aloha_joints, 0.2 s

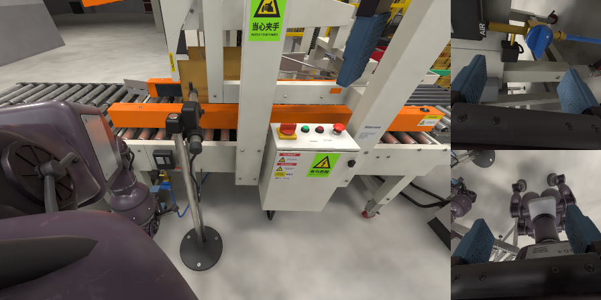R joints 130 34 -47 112 -70 115 -67, 508 54 1129, 0 0 -100, 0 -100 0, 94. L joints 49 63 -104 73 -21 -88 88, 417 626 466, 64 74 -22, -12 -19 -97, 94. Torso joints 88. Camera 303 61 1182, 52 54 -66, 72 -69 0
[0.851, 1.100, -1.814, 1.268, -0.358, -1.539, 1.529, 1.00, 2.269, 0.594, -0.818, 1.949, -1.226, 2.010, -1.173, 1.00, 0.088]

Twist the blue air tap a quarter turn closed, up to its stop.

done
